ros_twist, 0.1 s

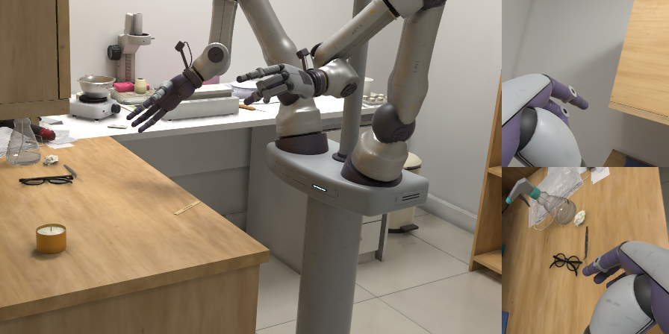R 520 -224 213, 89 35 -30, 8 -76 -64, 106, tips 16 -12 136, 28 115 137, 6 116 138, -18 116 134. L 496 222 355, 82 -41 -40, -57 -65 -51, 71, tips 17 12 136, 28 -114 137, 6 -37 100, -11 -34 97. Camera 1411 1525 716, -55 -77 -32, -82 57 6

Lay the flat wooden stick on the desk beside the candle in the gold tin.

right_twist: {linear: {x: 0.000, y: 0.000, z: 0.000}, angular: {x: 0.00, y: 0.00, z: 0.00}}
right_gripper: {position: 0.106}
right_thumb: {thumb_x: 0.000, thumb_y: 0.000, thumb_z: 0.000}
right_index: {index_x: 0.000, index_y: 0.000, index_z: 0.000}
right_middle: {middle_x: 0.000, middle_y: 0.000, middle_z: 0.000}
right_ring: {ring_x: 0.000, ring_y: 0.000, ring_z: 0.000}
left_twist: {linear: {x: 0.000, y: 0.000, z: 0.000}, angular: {x: 0.00, y: 0.00, z: 0.00}}
left_gripper: {position: 0.071}
left_thumb: {thumb_x: 0.000, thumb_y: 0.000, thumb_z: 0.000}
left_index: {index_x: 0.000, index_y: 0.000, index_z: 0.000}
left_middle: {middle_x: 0.000, middle_y: 0.000, middle_z: 0.000}
left_ring: {ring_x: 0.002, ring_y: 0.005, ring_z: -0.020}
